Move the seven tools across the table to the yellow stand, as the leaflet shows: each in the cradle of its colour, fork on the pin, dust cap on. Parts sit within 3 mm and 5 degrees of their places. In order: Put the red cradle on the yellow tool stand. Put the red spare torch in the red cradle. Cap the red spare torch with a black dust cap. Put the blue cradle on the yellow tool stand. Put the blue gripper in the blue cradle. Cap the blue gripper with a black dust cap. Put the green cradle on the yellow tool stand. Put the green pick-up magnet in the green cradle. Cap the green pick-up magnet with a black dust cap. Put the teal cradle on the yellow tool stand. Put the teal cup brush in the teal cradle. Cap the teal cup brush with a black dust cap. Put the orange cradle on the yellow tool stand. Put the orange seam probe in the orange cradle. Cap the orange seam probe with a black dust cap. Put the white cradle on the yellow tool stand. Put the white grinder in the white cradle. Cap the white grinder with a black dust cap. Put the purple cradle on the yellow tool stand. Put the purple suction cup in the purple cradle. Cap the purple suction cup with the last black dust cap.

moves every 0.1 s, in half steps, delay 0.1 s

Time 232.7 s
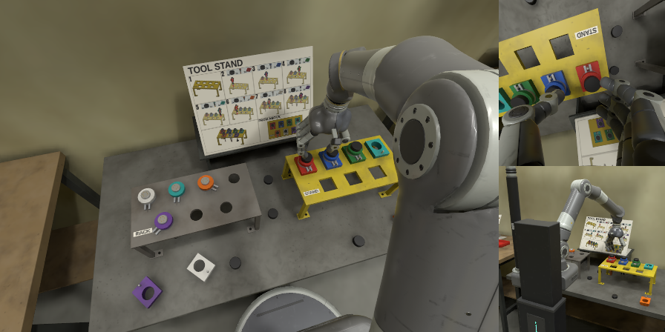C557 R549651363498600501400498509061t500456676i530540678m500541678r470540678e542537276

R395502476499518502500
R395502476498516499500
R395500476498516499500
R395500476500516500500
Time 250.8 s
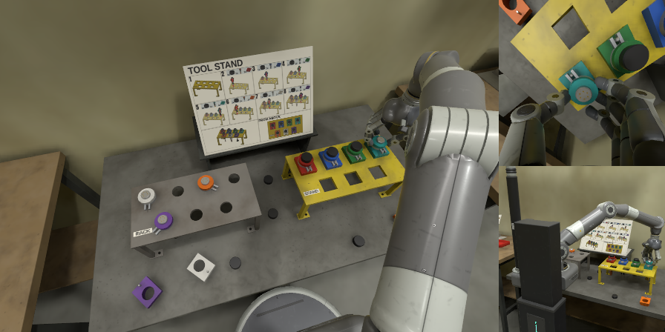C557 R616665382496600499410497544042t500469676i530530678m500534678r470519675e570569301

R499502497
R501502498
hold
R500498500
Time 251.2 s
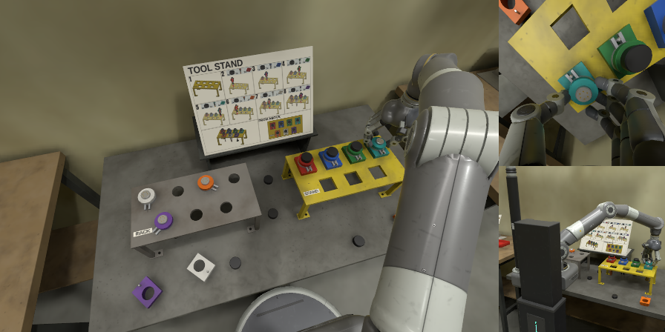C557 R616666382496600500410497544042t500469676i530530678m500534678r470519675e570569301

hold
hold
R498500499t500513496i500490497m500486496
Rt500504499i500497499m500495499
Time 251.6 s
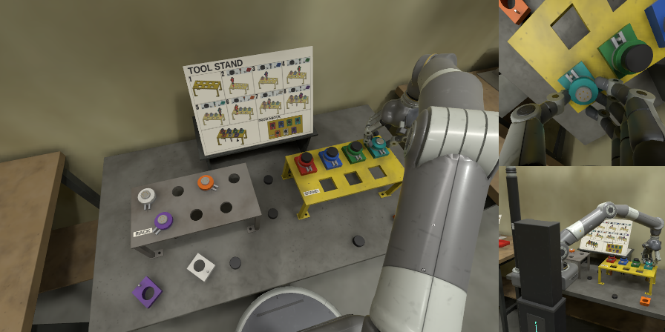C557 R616667382496600499410497544042t500469676i530530678m500534678r470519675e570569301

Rt500499500i500501500m500501500r500501500
Rt500498500i500502500m500502500r500502500
Rt500497500i500503500m500503500r500504500
R501502498500502500500t500496500i500504500m500504500r500505500
Rt500489500i500510500m500510500r500517502
